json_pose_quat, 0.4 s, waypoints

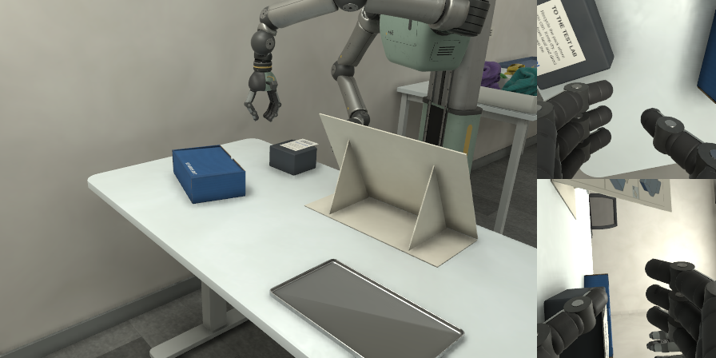R 352 16 846, 66 74 13, -13 -5 99, 32, tips 0 -25 145, 23 24 147, 0 24 147, -23 24 147. L 602 -30 928, 0 1 -100, 100 6 0, 24, tips 0 21 145, 23 -20 147, 0 -20 147, -23 -20 147. Base. Camera 1069 1487 1361, -29 -88 -38, -95 30 2
{"right": {"position": [0.352, 0.016, 0.846], "rotation": [0.290, 0.214, 0.624, 0.693], "gripper": 0.032, "thumb": [0.000, -0.025, 0.145], "index": [0.023, 0.024, 0.147], "middle": [0.000, 0.024, 0.147], "ring": [-0.023, 0.024, 0.147]}, "left": {"position": [0.602, -0.030, 0.928], "rotation": [0.002, -0.687, -0.727, -0.002], "gripper": 0.024, "thumb": [0.000, 0.021, 0.145], "index": [0.023, -0.020, 0.147], "middle": [0.000, -0.020, 0.147], "ring": [-0.023, -0.020, 0.147]}, "base": [0.000, 0.000, 0.000]}

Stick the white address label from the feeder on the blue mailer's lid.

{"right": {"position": [0.390, -0.038, 0.826], "rotation": [0.376, 0.375, 0.599, 0.599], "index": [0.023, 0.025, 0.147], "ring": [-0.023, 0.025, 0.147]}, "left": {"gripper": 0.023, "thumb": [0.000, 0.022, 0.145]}}
